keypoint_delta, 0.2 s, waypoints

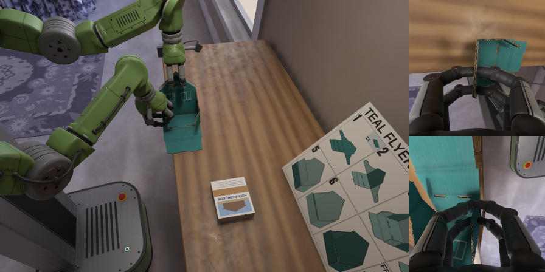R -138 632 584, 18 96 23, -97 20 -10, 0, tips 19 -10 144, 18 4 143, -18 7 143, -18 -14 144. L -86 545 666, 3 99 -16, 15 -16 -98, 0, tips 19 5 129, 18 -9 129, -18 -9 129, -18 6 127. Base. Camera 1406, 1 78 63, 100 -1 0

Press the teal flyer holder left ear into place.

R503499495506499501497501500t500500500i500500500m500499500r500500500 L499503499499500500499500500t500486490i500520487m501522484r500484489 B500500500
